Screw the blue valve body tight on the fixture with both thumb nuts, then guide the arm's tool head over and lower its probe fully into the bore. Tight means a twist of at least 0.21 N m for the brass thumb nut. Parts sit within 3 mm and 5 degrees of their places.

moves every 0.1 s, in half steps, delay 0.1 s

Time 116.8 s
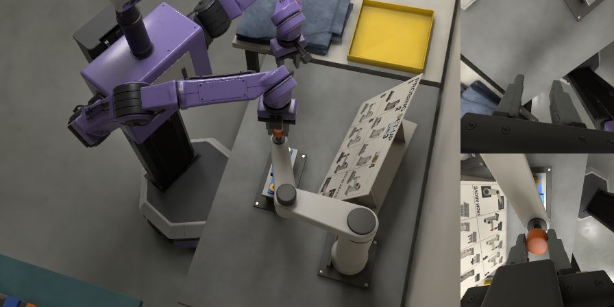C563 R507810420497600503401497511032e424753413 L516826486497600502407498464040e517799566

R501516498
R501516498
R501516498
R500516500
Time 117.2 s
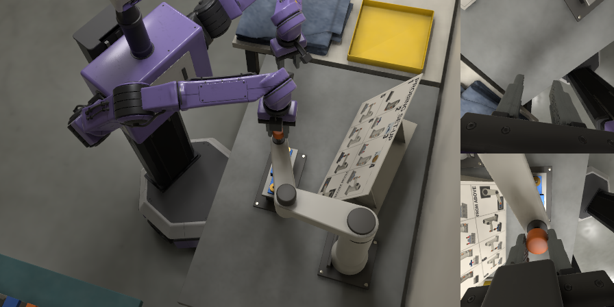C563 R507812420497600503401497511032e424753413 L516826486497600502407498464040e517799566

R501516498
R501516498
R501516498
R500516500
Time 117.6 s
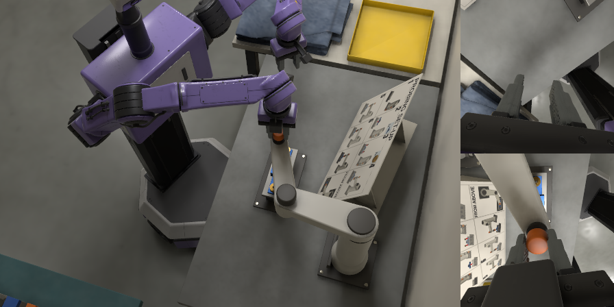C563 R507815420497600503401497511032e424753412 L516826486497600502407498464040e517799566

R500516500
R500518500
R500520500
hold
R502502499
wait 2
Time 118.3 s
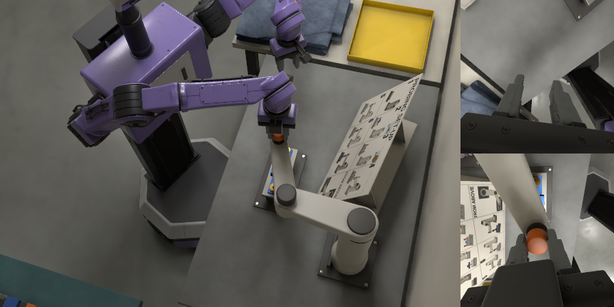C563 R506815420497600503401497511032e424753413 L516826486497600502407498464040e517799566

hold
R501502498
hold
R500502500500500500525
hold
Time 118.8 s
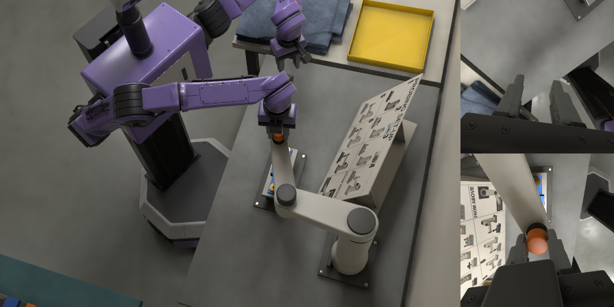C563 R507815420497600503401497511032e424753413 L516826486497600502407498464040e517799566

hold
hold
R498492499
R500470500
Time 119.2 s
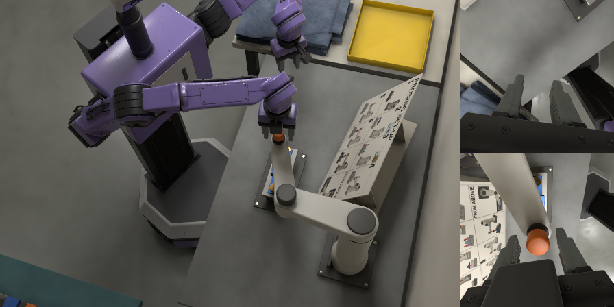C563 R507815420497600503401497511057e424753413 L517826486497600502407498464040e517799566

R498448499
R490434499
R472432496
R443438495
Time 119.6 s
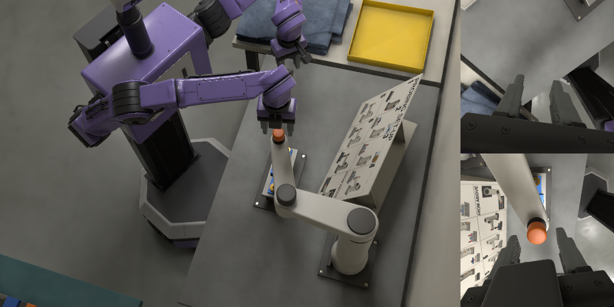C563 R505806419497600503401497511057e422751414 L517826486497600502407498464040e517799566

R415446493e420448480
R392456491e398444472
R383464488
R391474491
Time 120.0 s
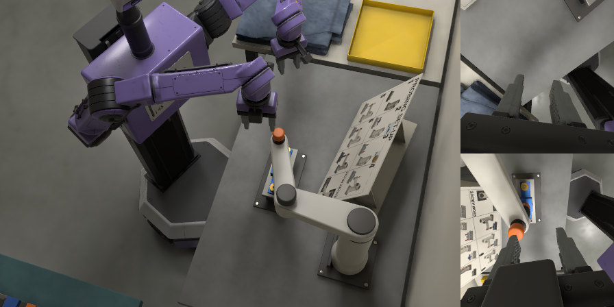C563 R492798418498600502401498511057e411744411 L517826486497600502407498464040e517799566

R405482492
R427490494
R448496494
R471498494
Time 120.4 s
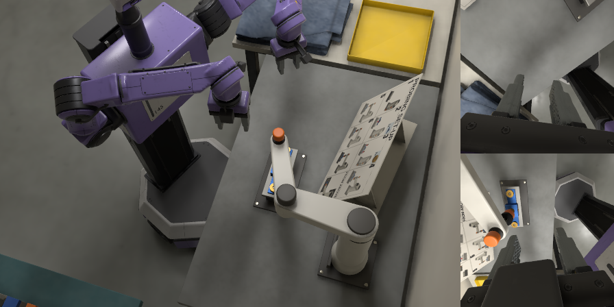C563 R476795417498600503401498511057e393738408 L516826486497600502407498464040e517799566

hold
R494500498
hold
hold
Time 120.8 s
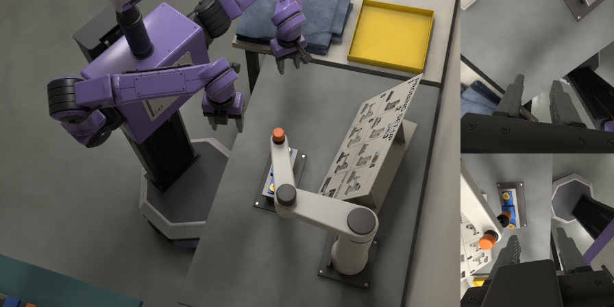C563 R474795417497600503401497511057e391737408 L517826485497600502407498464040e517799566

hold
R500500500
hold
hold
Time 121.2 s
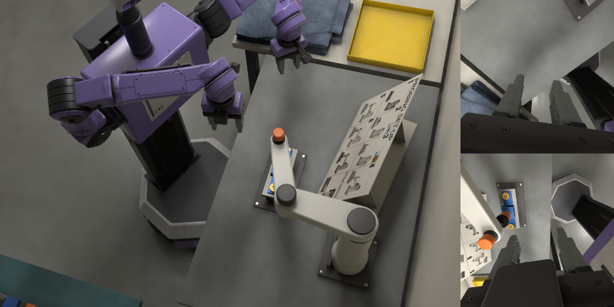C563 R474795417497600503401497511057e391737408 L517826486497600502407498464040e517799566

hold
hold
hold
hold
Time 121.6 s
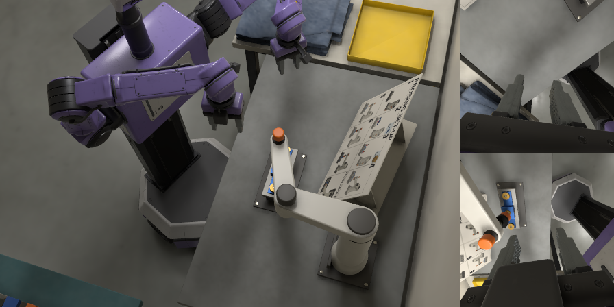C563 R474795417497600503401497511057e391737408 L517826485497600502407498464040e517799566

done
